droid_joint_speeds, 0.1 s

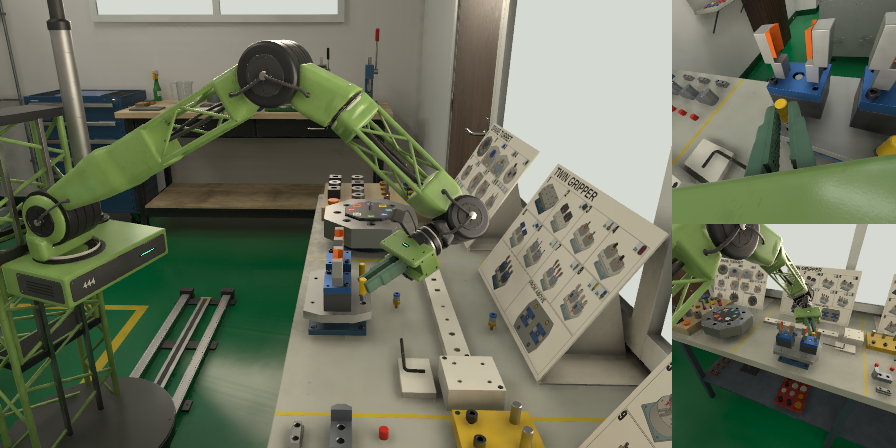R joints -5 56 76 -42 104 147, 884 -79 96, -59 -71 -38, -77 64 1, 11. Torso joints 580. Camera 1154 -875 535, -35 87 -35, 93 37 0

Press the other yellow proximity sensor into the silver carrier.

[0.00, 0.00, 0.00, 0.00, 0.00, 0.00, 0.94, 0.000]
